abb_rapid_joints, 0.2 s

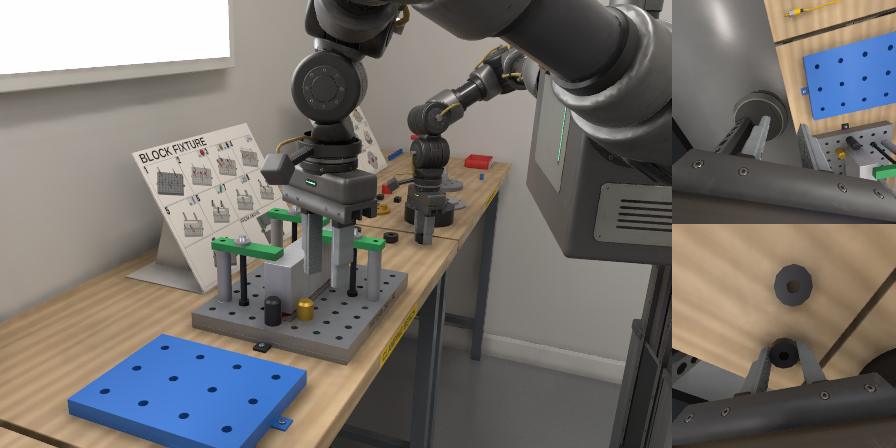R joints 99 85 -131 117 -61 -13 -90, 303 -528 17, 0 0 -100, 48 -88 1, 36. L joints 123 39 -114 132 -72 17 50, 410 260 242, 0 0 -100, 76 -65 0, 39. Torso joints 804. Base. Camera 302 903 514, 14 -94 -32, -99 -16 3
T_ROB_R: MoveAbsJ [99.3,84.8,-131.1,116.9,-60.6,-13.3,-90.3], vmax, fine, tool0;
T_ROB_R: g_MoveTo 35.9;
T_ROB_L: MoveAbsJ [122.8,39.5,-114.2,132.4,-71.7,16.6,49.5], vmax, fine, tool0;
T_ROB_L: g_MoveTo 38.8;
Set_torso [803.8];
Set_base [0.0,0.0,0.0];

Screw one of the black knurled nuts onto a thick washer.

T_ROB_R: MoveAbsJ [101.6,86.0,-129.0,118.8,-65.1,-12.5,-89.4], vmax, fine, tool0;
T_ROB_R: g_MoveTo 24.8;
T_ROB_L: MoveAbsJ [122.8,39.6,-114.2,132.6,-71.7,16.5,49.5], vmax, fine, tool0;
